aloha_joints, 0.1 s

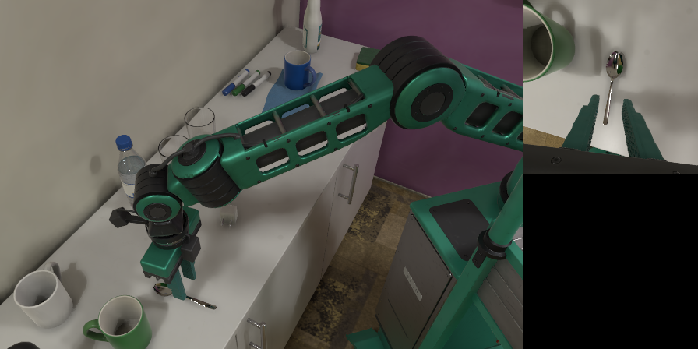R joints -88 56 3 58 9 66 26, 278 726 62, 0 0 -100, 83 -56 0, 35. Camera -187 681 850, 66 -16 -74, -26 -96 -2
[-1.536, 0.971, 0.060, 1.012, 0.155, 1.152, 0.455, 0.27]

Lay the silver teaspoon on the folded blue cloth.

[-1.530, 0.995, 0.068, 1.027, 0.158, 1.114, 0.462, 0.24]
